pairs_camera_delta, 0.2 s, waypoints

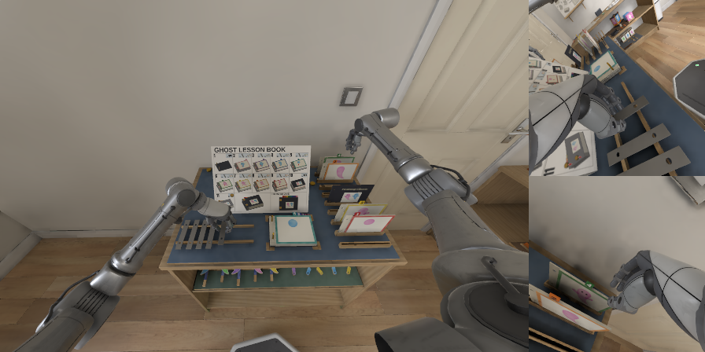R 433 -133 882, 0 75 67, -2 -67 75, 19, tips 16 33 134, 24 68 136, 7 68 135, -11 69 131. L -163 206 692, 0 75 67, -100 2 -1, 17, tips 16 -34 134, 25 -67 135, 7 -67 135, -11 -46 60. Base. Head -12 41. Camera 1465, 0 -75 -67

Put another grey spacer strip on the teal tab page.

R: position x=+0 y=+0 z=+0 grip=+1 thumb thumb_x=+0 thumb_y=+0 thumb_z=+0 index index_x=+0 index_y=+0 index_z=+0 | L: position x=+22 y=-17 z=-13 rotation rx=-0.1 ry=+0.1 rz=+0.0 grip=-15 thumb thumb_x=+0 thumb_y=-8 thumb_z=-2 index index_x=+0 index_y=+4 index_z=-1 middle middle_x=+0 middle_y=+5 middle_z=-2 ring ring_x=-1 ring_y=-1 ring_z=+0 | base forward=+0 left=+0 turn_left=+0.0
